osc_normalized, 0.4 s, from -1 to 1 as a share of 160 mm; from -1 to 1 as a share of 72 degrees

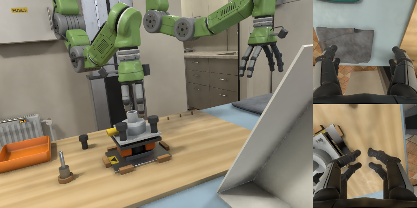R 462 -92 94, 0 0 -100, -92 39 0, 18, tips 19 -17 146, 18 17 147, -18 17 147, -18 -17 147. L 478 386 153, 0 0 -100, 0 -100 0, 126, tips 18 74 147, 18 -74 147, -18 -74 147, -18 74 147. Base. Camera 1091 -290 280, -89 38 -25, 41 91 -9

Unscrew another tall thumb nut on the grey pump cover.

[0.226, -0.126, 0.200, -0.003, 0.004, -0.625, 0.71, 0.000, 0.000, 0.000, 0.000, 0.000, 0.000, 0.000, 0.000, 0.000, 0.000, 0.000, 0.000, 0.000, 0.000, 0.000, 0.000, 0.000, 0.000, -1.00, 0.000, 0.000, 0.000, 0.000, 0.000, 0.000, 0.000, 0.000, 0.000, 0.000, 0.000, 0.000, 0.000, 0.000, 0.000]
